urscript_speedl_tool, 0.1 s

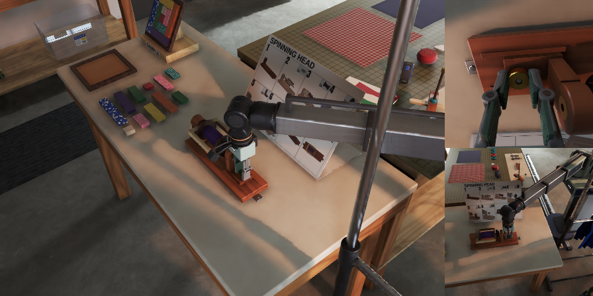R -7 956 880, 0 100 0, -54 0 84, 25. Camera 1011, -5 70 72, 100 7 0

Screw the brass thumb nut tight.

speedl(in_tool([0.000, 0.000, 0.000, -0.01, 0.00, 2.08]), a=5)
rq_move(217)
